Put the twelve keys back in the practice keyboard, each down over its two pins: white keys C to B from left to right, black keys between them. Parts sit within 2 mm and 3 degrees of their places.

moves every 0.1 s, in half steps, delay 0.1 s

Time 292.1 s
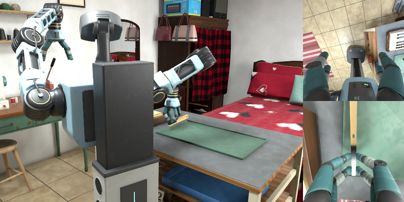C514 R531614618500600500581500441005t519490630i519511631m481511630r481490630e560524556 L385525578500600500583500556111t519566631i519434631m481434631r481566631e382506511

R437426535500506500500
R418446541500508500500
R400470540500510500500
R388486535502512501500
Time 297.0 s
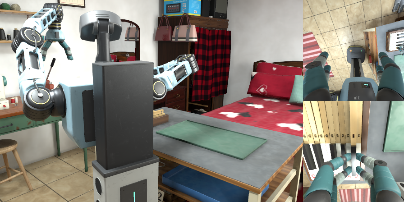C514 R487609627501600500572500430005t519490630i519511630m481511630r481490630e547533584 L385525578500600500583500556111t519566631i519434631m481434631r481566631e382506511

R499504497
R499504497500500500500
R499504497
R499506497
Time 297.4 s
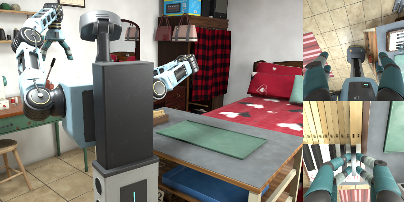C514 R487610627501600501572500430005t519490630i519511630m481511630r481490630e547533584 L385525578500600501583500556111t519566631i519434631m481434631r481566631e382506511

R499508497
R499508497
R499506497
R499504497
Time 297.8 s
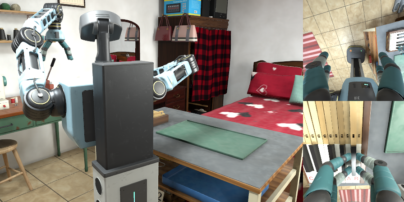C514 R487611627501600501572500430005t519490630i519511630m481511630r481490630e546534584 L385525578500600500583500556111t519566631i519434631m481434631r481566631e382506511

R498504499
R498504499
R498504499
R501502498
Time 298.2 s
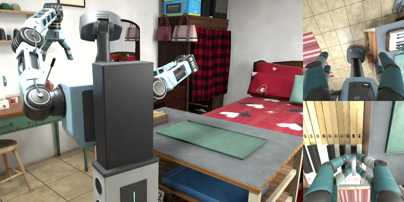C514 R487612627501600501572500430005t519490630i519511630m481511630r481490630e546534585 L385525578500600501583500556111t519566631i519434631m481434631r481566631e382506511

R501502498
hold
hold
hold
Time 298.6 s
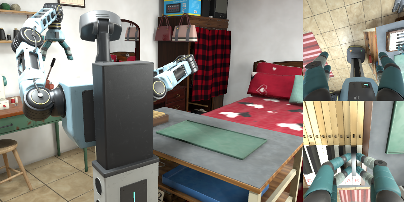C514 R487613627501600501572500430005t519490630i519511630m481511630r481490630e546534585 L385525578500600501583500556111t519566631i519434631m481434631r481566631e382506511

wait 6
R499498497
R501496496
hold
R499498494
R499498494
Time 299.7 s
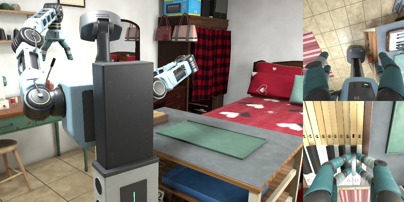C514 R487613627501600501572500430005t519490630i519511630m481511630r481490630e546534585 L385525578500600500583500556111t519566631i519434631m481434631r481566631e382506511

hold
R501498496
hold
hold
hold
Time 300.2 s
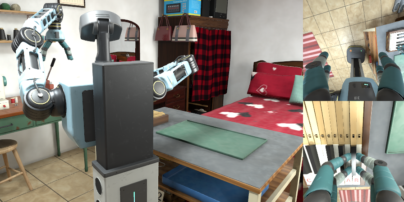C514 R487613627501600501572500430005t519490630i519511630m481511630r481490630e546534585 L385525578500600500583500556111t519566631i519434631m481434631r481566631e382506511

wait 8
R499498497500500500500t500505498i500491496m500492497r500509496
Rt500499500i500499500m500501500r500501500
Rt500499500i500501500m500501500r500498500
Rt500499500i500501500r500499500
R498496496t500499500i500501500m500501500r500499500
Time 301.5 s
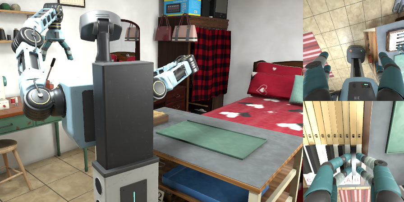C514 R487613627501600501572500430008t519488630i519513631m481513631r481488631e546534585 L385525578500600501583500556111t519566631i519434631m481434631r481566631e382506511

R498492496
R501486496t500498500i500502500m500502500r500497500
R502480497t500498500
R502476497499500502500m500501500
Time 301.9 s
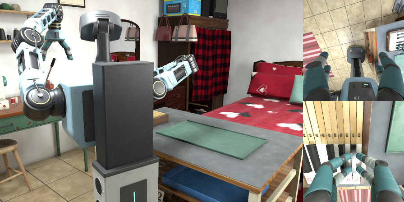C514 R487612627501600501572500430011t519487630i519514631m481515631r481487631e547534584 L385525578500600500583500556111t519566631i519434631m481434631r481566631e382506511

R502476497t500498500r500498500
R499478497i500501500m500501500
R499484497
Rt500499500
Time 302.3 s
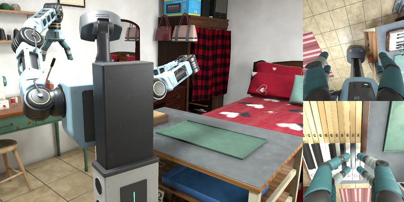C514 R487608627500600500572500430014t519485630i519516631m481515631r481485631e547534583 L385525578500600500583500556111t519566631i519434631m481434631r481566631e382506511

Rt500499501
Rr500499501
hold
R499498497
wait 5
R501478496
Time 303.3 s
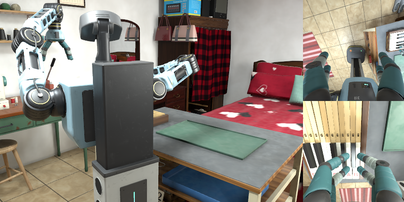C514 R487607627500600500572500430016t519484631i519516631m481516631r481483632e547533583 L385525578500600501583500556111t519566631i519434631m481434631r481566631e382506511

R505458493
R514436487
R527426482t500495500i500506500m500506500r500495500
R545426477t500494500r500494500
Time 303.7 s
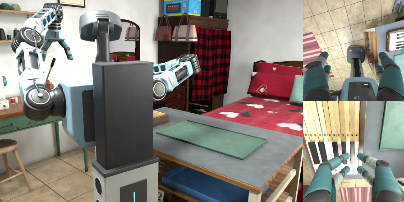C514 R488601626500600500572500430017t519483631i519516631m481516631r481483632e549533582 L385525578500600500583500556111t519566631i519434631m481434631r481566631e382506511

R558432472
R570446468t500488500i500512500m500512500r500488500
R577460466t500495500i500505500m500505500r500495500
R583470465t500486500i500515500m500515500r500486500
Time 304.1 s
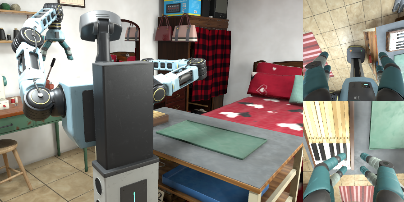C514 R499589622499600501572501430039t519472632i519527631m481527631r481473632e558536572 L385525578500600500583500556111t519566631i519434631m481434631r481566631e382506511

R587476463t500496500i500505500m500505500r500495500
R588482461t500486500i500515500m500515500r500485500
R588486461t500496500i500505500m500505500r500495500
R580490465t500486499i500515499m500515499r500485499
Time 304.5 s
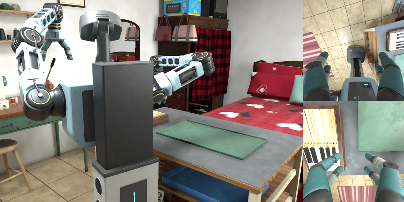C514 R511587617500600501572501430060t519462632i519537632m481537631r481463632e561530561 L385525578500600500583500556111t519566631i519434631m481434631r481566631e382506511

R568494472t500479499i500522499m500522499r500478499
R545496480i500520500m500520500
hold
Rt500497500
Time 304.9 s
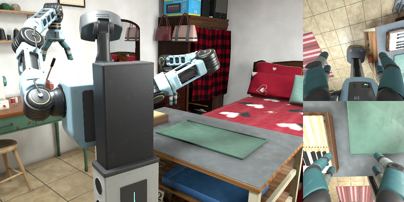C514 R521586613500600500572501430100t519441631i519558631m481558631r481443631e563526549 L385525578500600500583500556111t519566631i519434631m481434631r481566631e382506511

Rm500501500
hold
hold
hold
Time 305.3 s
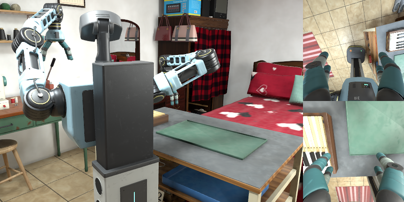C514 R522586612500600500572500430105t519440631i519561631m481560631r481440631e563526548 L385525578500600500583500556111t519566631i519434631m481434631r481566631e382506511

hold
hold
hold
hold
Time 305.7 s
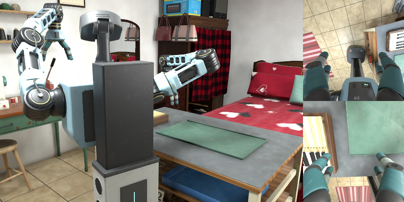C514 R522586612500600500572500430105t519440631i519561631m481560631r481440631e563526548 L385525578500600501583500556111t519566631i519434631m481434631r481566631e382506511

hold
hold
hold
hold
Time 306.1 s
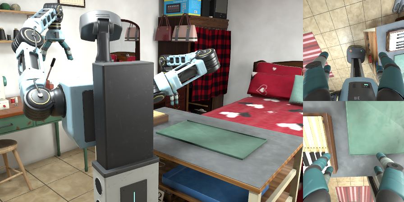C514 R522586612500600500572500430105t519440631i519561631m481560631r481440631e563526548 L385525578500600501583500556111t519566631i519434631m481434631r481566631e382506511

done
